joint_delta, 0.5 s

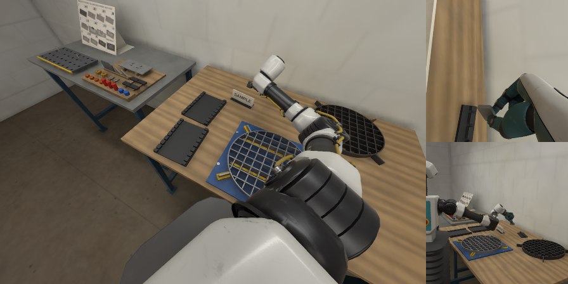R joints 11 65 84 17 -67 16, 421 -732 123, -22 -58 -78, 90 -44 7, 0, tips 15 38 124, 16 55 125, 7 45 63, -10 43 56, -22 42 51. Torso joints 316. Base. Head -38 52. Camera 77 -53 556, 44 -38 -82, -62 -79 3

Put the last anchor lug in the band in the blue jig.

R589374542320241581501t501508498i501493498m500500500r500500500l500500500 B500500500
